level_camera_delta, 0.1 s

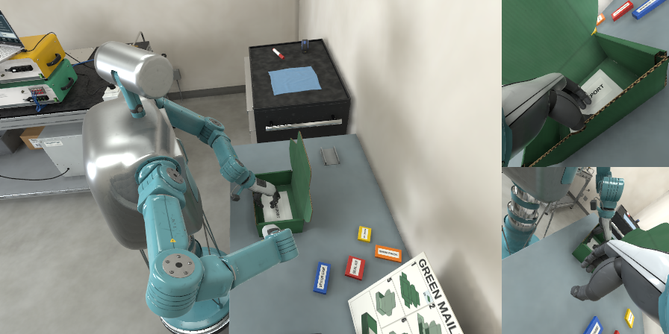R -18 870 509, 0 100 0, -13 0 99, 44, tips 15 18 124, 21 76 125, 4 76 125. L -30 962 758, 0 100 0, -100 0 -7, 23, tips 15 -28 124, 21 -66 125, 4 -66 125. Base. Camera 988, -7 70 71, 100 9 0

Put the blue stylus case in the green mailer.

R500500500500500500499t500500500i500500500m500500500 L500500500500500500501t500500500i500500501m500500500 B500500500
